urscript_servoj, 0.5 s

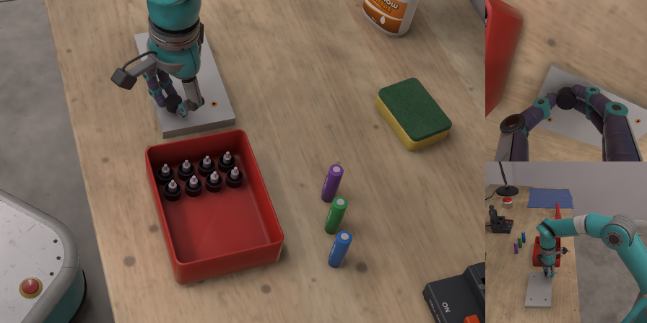R joints 76 37 80 -20 73 -170, 171 -440 39, 0 0 -100, 27 96 0, 14, tips 0 -16 123, 10 13 123, -10 13 123. Torso joints 530. Camera -379 -769 832, 53 21 -82, 47 -88 8
servoj([1.3240, 0.6509, 1.4017, -0.3555, 1.2792, -2.9747])
rq_move(220)
set_thumb([0.000, -0.016, 0.123])
set_index([0.010, 0.013, 0.123])
set_middle([-0.010, 0.013, 0.123])
set_torso([0.530])

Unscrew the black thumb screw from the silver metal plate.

servoj([1.3236, 0.6505, 1.4023, -0.3568, 1.2791, -2.3370])
rq_move(192)
set_thumb([0.000, -0.022, 0.123])
set_index([0.010, 0.020, 0.124])
set_middle([-0.010, 0.020, 0.123])
